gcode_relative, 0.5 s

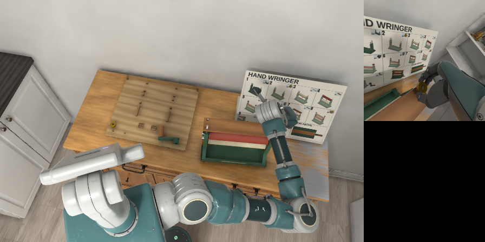R 299 -611 260, 2 -1 -100, 13 -99 1, 21, tips 16 27 124, 25 63 126, 7 64 125, -10 42 56, -22 41 51. Base. Camera -107 -113 1256, 47 -13 -88, -30 -95 -2

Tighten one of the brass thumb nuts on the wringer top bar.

G91 G1 X-0.5 Y0.5 Z-0.9 A0.4 B0.0 C-56.8 S6.3
M100 (base) -0.2 0.1 0.0
